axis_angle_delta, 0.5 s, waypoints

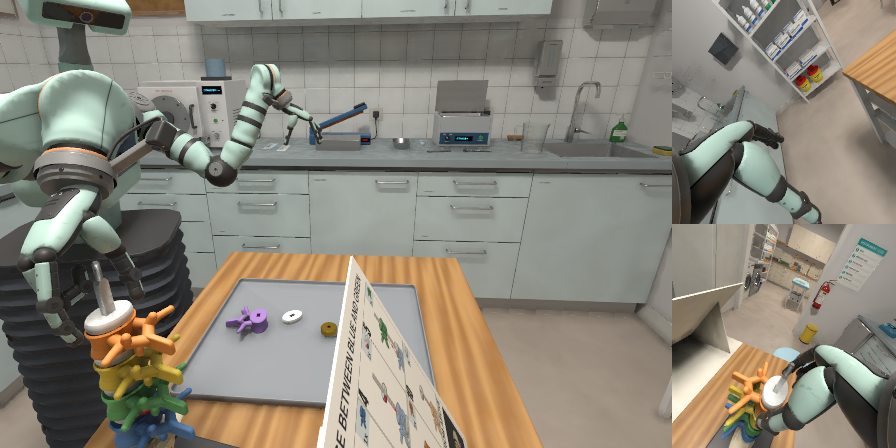R 267 -665 1108, 33 -16 -93, -46 -89 -1, 37, tips 13 5 105, 12 73 105, 5 37 60. L 535 167 1109, 0 0 -100, -100 0 0, 81, tips 13 10 103, 18 -89 104, 3 -90 105. Base. Camera 417 -988 1305, 17 91 -37, 98 -19 -1

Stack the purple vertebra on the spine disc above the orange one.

right position: -1.3 1.1 0.9; rotation: -0.07 -0.07 1.00 4.0; gripper: 3.8; thumb: 0.0 -0.1 0.0; index: 0.0 0.0 0.0; middle: 0.0 0.0 0.2
left position: 0.0 0.0 0.0
base: 0.0 0.0 0.0
